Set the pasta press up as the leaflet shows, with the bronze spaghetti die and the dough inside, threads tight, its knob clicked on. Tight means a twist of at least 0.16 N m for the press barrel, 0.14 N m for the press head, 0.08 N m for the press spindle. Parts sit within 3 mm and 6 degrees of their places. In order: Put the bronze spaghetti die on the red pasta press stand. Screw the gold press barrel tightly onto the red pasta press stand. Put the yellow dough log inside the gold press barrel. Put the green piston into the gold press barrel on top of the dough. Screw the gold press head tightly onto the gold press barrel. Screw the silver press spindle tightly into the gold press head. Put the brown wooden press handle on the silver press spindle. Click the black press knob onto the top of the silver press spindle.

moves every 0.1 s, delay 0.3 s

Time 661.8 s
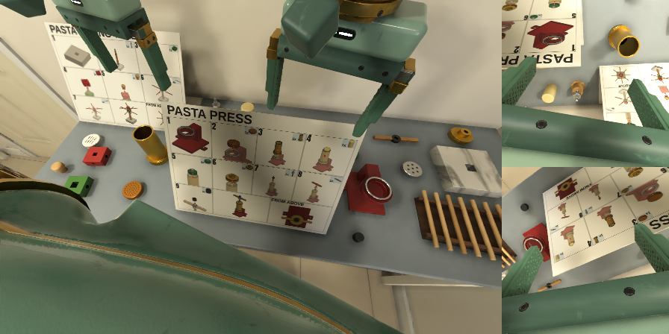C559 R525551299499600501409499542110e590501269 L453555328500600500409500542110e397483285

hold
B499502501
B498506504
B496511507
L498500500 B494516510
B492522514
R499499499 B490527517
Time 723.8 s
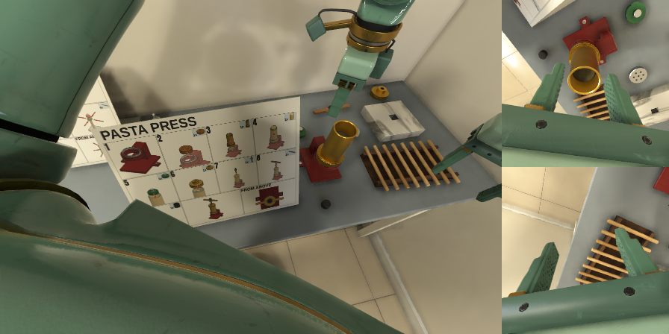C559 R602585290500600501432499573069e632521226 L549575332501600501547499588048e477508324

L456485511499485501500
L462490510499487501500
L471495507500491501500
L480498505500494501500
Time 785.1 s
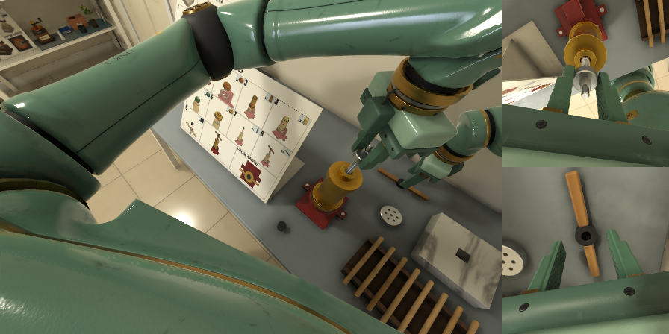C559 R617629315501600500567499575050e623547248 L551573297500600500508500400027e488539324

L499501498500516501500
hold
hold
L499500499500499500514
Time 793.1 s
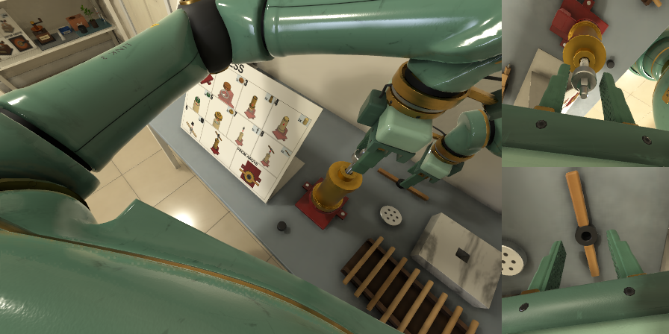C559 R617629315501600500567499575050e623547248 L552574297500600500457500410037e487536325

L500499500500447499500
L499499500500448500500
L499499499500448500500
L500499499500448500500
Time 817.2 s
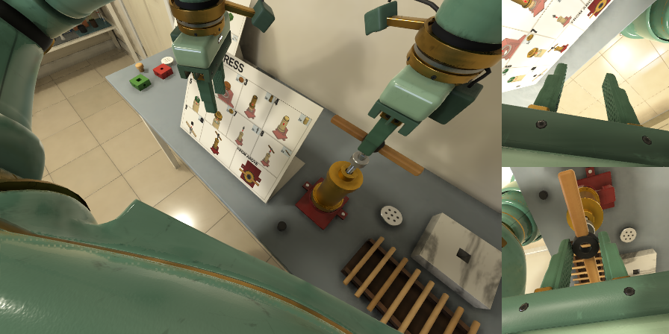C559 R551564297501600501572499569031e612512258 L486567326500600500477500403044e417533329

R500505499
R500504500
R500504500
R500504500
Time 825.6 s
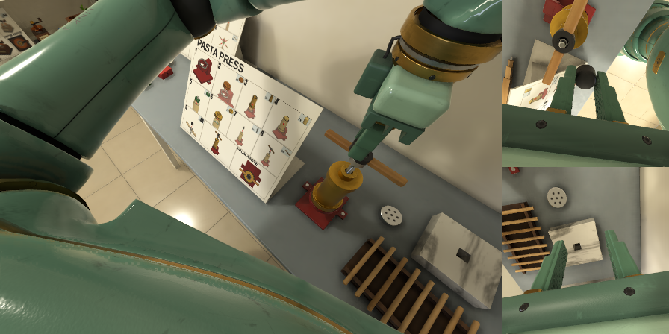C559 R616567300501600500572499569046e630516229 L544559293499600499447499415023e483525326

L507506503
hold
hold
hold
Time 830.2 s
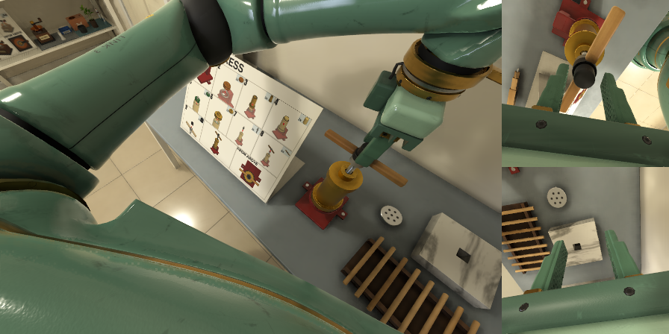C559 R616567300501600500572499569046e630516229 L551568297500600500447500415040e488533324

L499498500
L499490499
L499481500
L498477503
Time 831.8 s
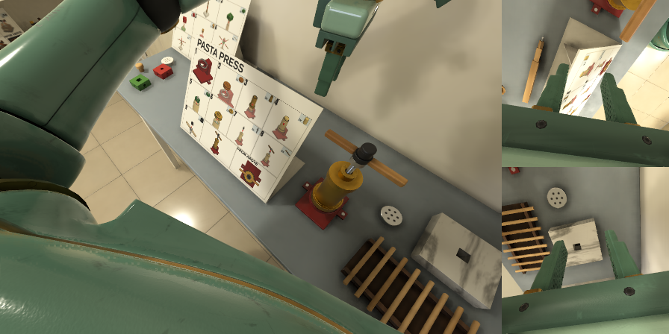C559 R616567300501600500572499569046e630516229 L536557326500600499447500415040e468526332

L500499499
hold
hold
hold
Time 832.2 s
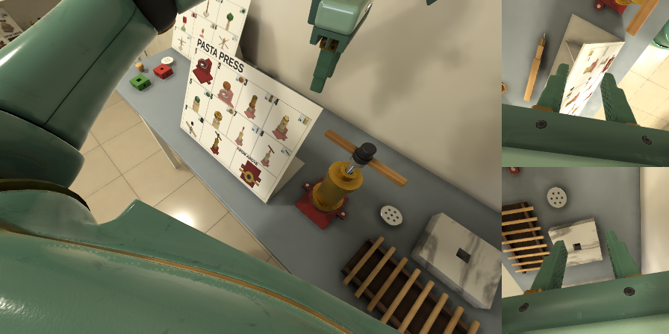C559 R616567300501600500572499569046e630516229 L535557327500600500447500415040e467526332

hold
hold
hold
hold
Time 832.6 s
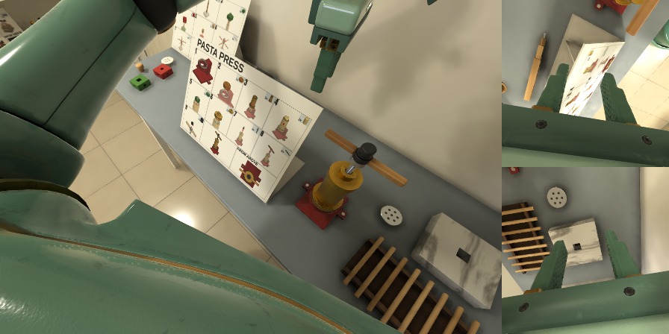C559 R616567300501600500572499569046e630516229 L535557327500600500447500415040e467526332

hold
hold
hold
hold
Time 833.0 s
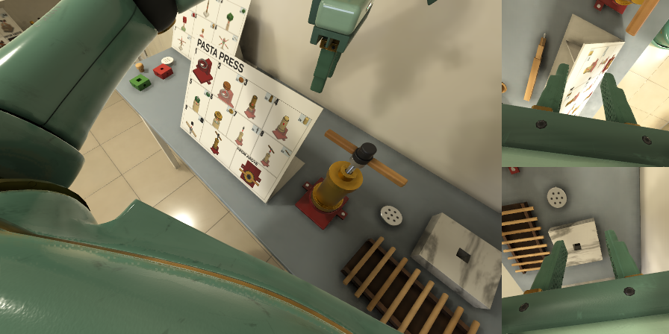C559 R616567300501600500572499569046e630516229 L535557327500600500447500415040e467526332

done
